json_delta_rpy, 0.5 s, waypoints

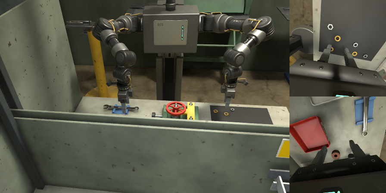R 628 -240 149, 0 0 -100, -100 6 0, 72. L 515 326 93, 0 0 -100, 100 -7 0, 41. Camera 1691 -21 1019, -80 -8 -60, -7 100 -4

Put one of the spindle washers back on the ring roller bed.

{"right": {"position": {"x": 0.2, "y": -0.2, "z": -0.2}}, "left": {"position": {"x": -2.8, "y": 12.7, "z": -77.4}, "rotation": {"roll": 0.1, "pitch": -0.1, "yaw": 0.1}}}
